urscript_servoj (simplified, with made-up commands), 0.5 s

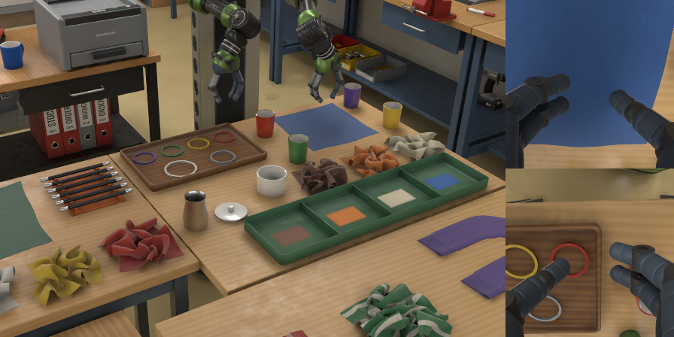R joints -20 -3 88 -40 -89 -84, 440 -168 122, 0 0 -100, -28 96 0, 35, tips 0 -27 146, 12 26 147, -12 26 147. L joints -18 7 72 -36 -96 -65, 468 164 94, -1 0 -100, -10 99 0, 35, tips 0 27 145, 12 -26 147, -12 -26 147. Torso joints 845. Base. Camera 2314 -736 1003, -81 29 -50, 32 95 1
right: servoj([-0.3443, -0.0439, 1.5359, -0.6992, -1.5513, -1.4744])
right: rq_move(183)
right: set_thumb([0.000, -0.027, 0.146])
right: set_index([0.012, 0.026, 0.147])
right: set_middle([-0.012, 0.026, 0.147])
left: servoj([-0.3110, 0.1282, 1.2523, -0.6303, -1.6832, -1.1323])
left: rq_move(183)
left: set_thumb([0.000, 0.027, 0.145])
left: set_index([0.012, -0.026, 0.147])
left: set_middle([-0.012, -0.026, 0.147])
set_torso([0.845])
set_base([0.000, 0.000, 0.0000])

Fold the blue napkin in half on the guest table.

right: servoj([-0.4939, -0.0664, 1.5472, -0.6993, -1.3933, -1.6440])
right: rq_move(182)
left: servoj([-0.2903, -0.0336, 1.4368, -0.7012, -1.4861, -1.4084])
left: rq_move(182)
left: set_thumb([0.000, 0.027, 0.146])
